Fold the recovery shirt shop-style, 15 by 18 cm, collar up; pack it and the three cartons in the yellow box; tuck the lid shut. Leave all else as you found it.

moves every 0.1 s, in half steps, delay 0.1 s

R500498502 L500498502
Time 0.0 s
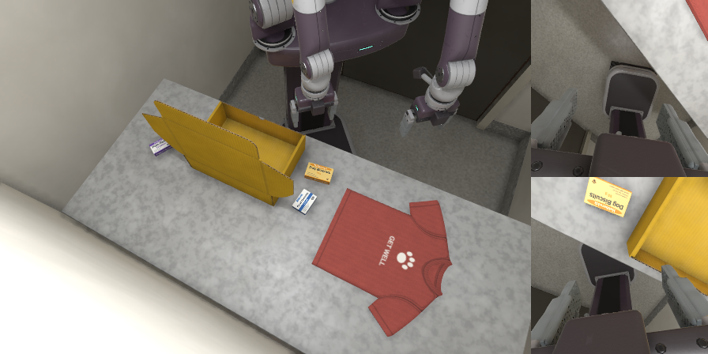C565 R521711392500600500402500481094e508593423 L596713381500600500402500481094e592601424

B501502498
B505508492
B510515485
B515522478
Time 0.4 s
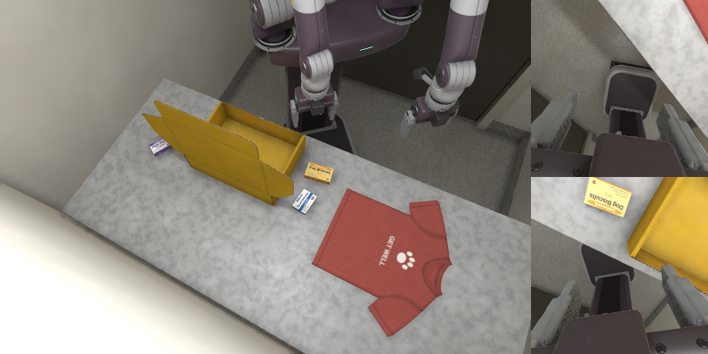C565 R522711391500600500401500483094e509593423 L596713379500600500401500483094e593601422

B519529471
B524535464
B528541458
B531546453
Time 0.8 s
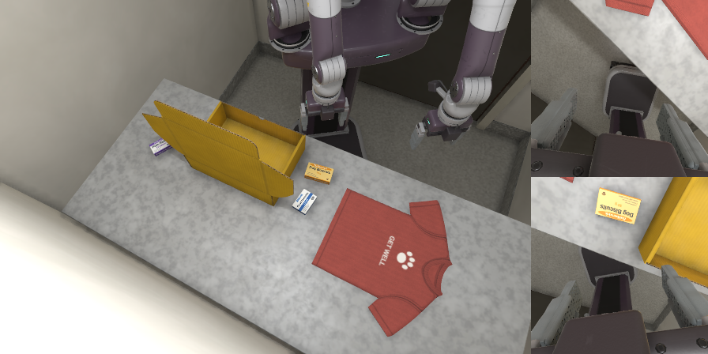C565 R529711386500600500400500492094e518593420 L602713367500600500400500493094e602601412

B534549448
B537552445
B539555443
B540557442
